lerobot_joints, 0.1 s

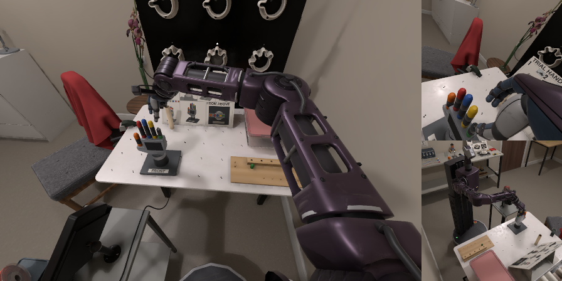R joints 97 17 -92 77 76 -57 59, 610 64 279, -6 26 -96, 98 21 0, 35, tips 13 16 105, 20 62 105, 5 63 105, -8 33 53, -18 33 48. Torso joints 670. Base. Head -14 46. Camera 130 -21 613, 68 -16 -72, -24 -97 0
{"j1.pos": 97.3, "j2.pos": 17.0, "j3.pos": -92.4, "j4.pos": 77.0, "j5.pos": 75.7, "j6.pos": -56.8, "j7.pos": 58.9, "grip.pos": 43, "thumb_x.pos": 12.6, "thumb_y.pos": 15.5, "thumb_z.pos": 104.7, "index_x.pos": 19.7, "index_y.pos": 62.4, "index_z.pos": 105.1, "middle_x.pos": 5.4, "middle_y.pos": 63.1, "middle_z.pos": 105.3, "ring_x.pos": -8.0, "ring_y.pos": 32.8, "ring_z.pos": 52.8, "little_x.pos": -17.8, "little_y.pos": 33.2, "little_z.pos": 48.3, "t1.pos": 670.2, "forward.pos": 0.0, "left.pos": 0.0, "turn_left.pos": 0.0, "pan.pos": -13.7, "tilt.pos": 45.8}

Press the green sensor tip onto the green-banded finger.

{"j1.pos": 94.4, "j2.pos": 26.7, "j3.pos": -90.4, "j4.pos": 82.6, "j5.pos": 81.2, "j6.pos": -54.5, "j7.pos": 44.1, "grip.pos": 41, "thumb_x.pos": 12.5, "thumb_y.pos": 16.1, "thumb_z.pos": 104.7, "index_x.pos": 19.7, "index_y.pos": 62.2, "index_z.pos": 105.1, "middle_x.pos": 5.7, "middle_y.pos": 63.1, "middle_z.pos": 105.4, "ring_x.pos": -8.0, "ring_y.pos": 32.9, "ring_z.pos": 54.3, "little_x.pos": -17.5, "little_y.pos": 33.1, "little_z.pos": 48.8, "t1.pos": 670.0, "forward.pos": -0.1, "left.pos": 0.2, "turn_left.pos": 0.0, "pan.pos": -13.6, "tilt.pos": 45.8}
